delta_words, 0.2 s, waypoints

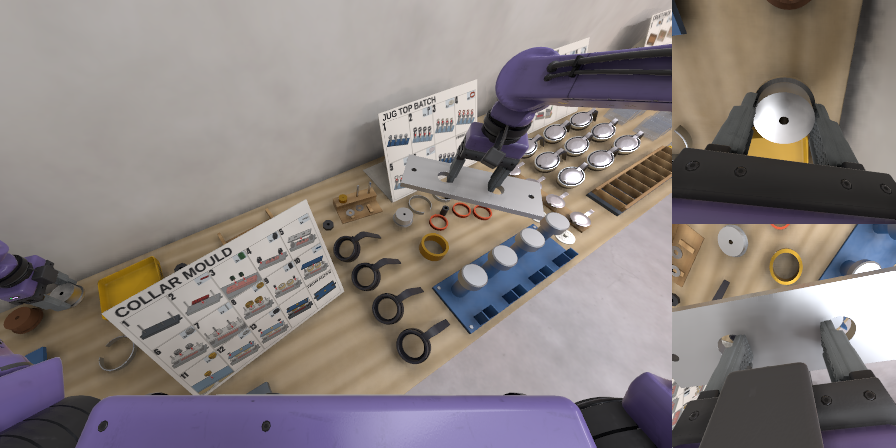R 287 404 392, 0 100 0, 95 0 -33, 70. L -698 653 236, 0 100 0, -30 0 95, 55. Base. Head 0 55. Camera 1518, 0 82 57, 100 0 0

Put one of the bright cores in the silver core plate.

R up 3 near 1 tipaway 0 close 10 L right 37 up 46 away 1 cw 2 close 10 B500500500
